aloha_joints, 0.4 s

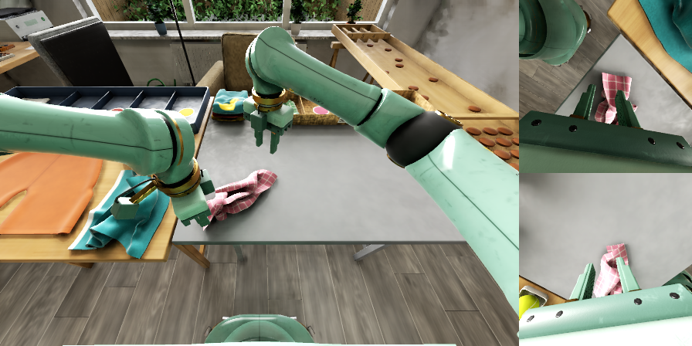R joints 97 9 -70 78 127 -134 -28, 571 -19 881, 0 0 -100, -60 -80 0, 37. L joints 112 40 -96 135 123 -103 65, 385 129 850, 0 0 -100, 88 47 0, 35. Torso joints 181. Base. Head 0 52. Camera 216 0 1206, 62 0 -78, 0 -100 0
[1.954, 0.692, -1.673, 2.348, 2.155, -1.794, 1.129, 0.32, 1.695, 0.153, -1.227, 1.356, 2.210, -2.337, -0.481, 0.34, 0.181, 0.000, 0.000, 0.000, -0.002, 0.901]

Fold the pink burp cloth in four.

[1.865, 0.689, -1.694, 2.342, 2.050, -1.785, 1.194, 0.32, 1.695, 0.153, -1.227, 1.357, 2.211, -2.337, -0.480, 0.34, 0.181, 0.000, 0.000, 0.000, -0.003, 0.900]
